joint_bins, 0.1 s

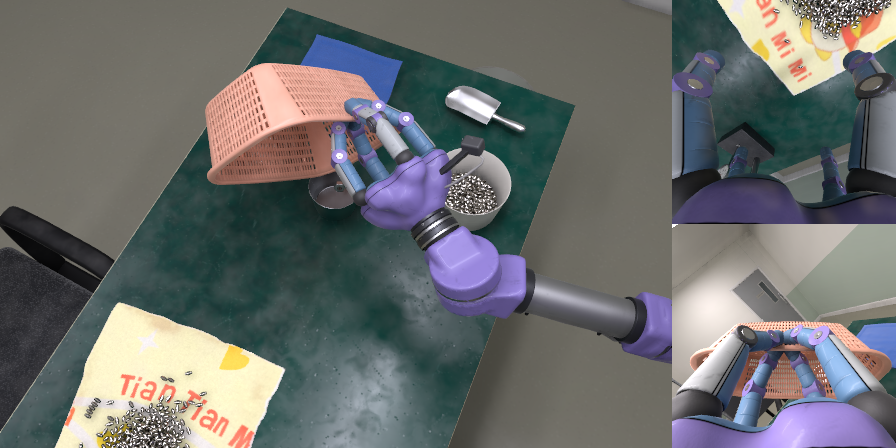R joints -10 7 112 -71 -52 -84, 596 -468 295, 72 -67 17, 12 -13 -98, 2, tips 0 -11 177, 11 -1 176, 0 11 176, -11 1 176. L joints 49 0 55 48 -131 138, 736 258 142, 0 0 -100, 0 -100 0, 195, tips 0 110 179, 110 0 179, 0 -110 179, -110 0 179. Camera 470 83 1044, 13 -45 -89, -97 -25 -1

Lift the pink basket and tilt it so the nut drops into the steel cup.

127 126 127 118 129 135 0 128 128 128 128 130 127 129 129 129 128 127 128 128 128 128 128 128 128 255 128 128 128 128 128 128 128 128 128 128 128 128
